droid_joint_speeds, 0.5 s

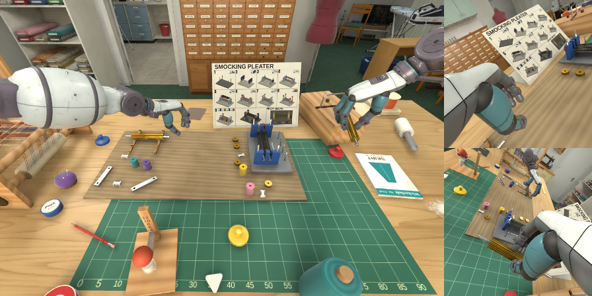R joints 111 66 -87 83 121 -73 -62, 728 -419 217, 0 0 -100, 26 97 0, 16, tips 22 41 153, 34 77 154, 9 77 154. L joints 121 44 -121 86 101 -15 8, 876 171 96, 13 -23 -96, -84 49 -23, 28, tips 21 -34 153, 34 -82 154, 9 -82 154. Torso joints 491. Base. Head 0 41. Camera 193 -1 584, 75 0 -66, 0 -100 0

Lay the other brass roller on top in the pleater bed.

[0.00, 0.00, 0.00, 0.00, 0.00, 0.00, 0.00, 1.00, 0.000, 0.000, 0.000, 0.000, 0.000, 0.000, 0.000, 0.000, 0.000, -0.01, 0.08, 0.06, -0.09, -0.71, -0.50, 0.93, 0.77, 0.000, 0.000, 0.000, 0.000, 0.000, 0.000, 0.000, 0.000, 0.000, -0.001, 0.000, 0.000, 0.000, 0.00, 0.00]
